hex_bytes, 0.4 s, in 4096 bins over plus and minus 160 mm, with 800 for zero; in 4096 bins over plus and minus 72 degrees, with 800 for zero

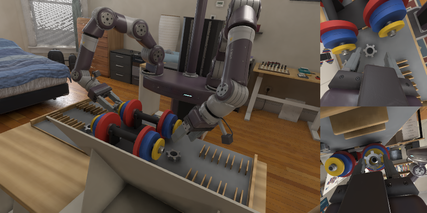R -164 373 761, 80 44 -41, 47 -4 88, 52. L 113 359 537, -41 86 29, 83 22 51, 66. Base. Camera 455, 4 43 90, 100 -9 0

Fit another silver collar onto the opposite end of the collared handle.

8008008008008008008CC7B075A8BB8257074E24C3800800800
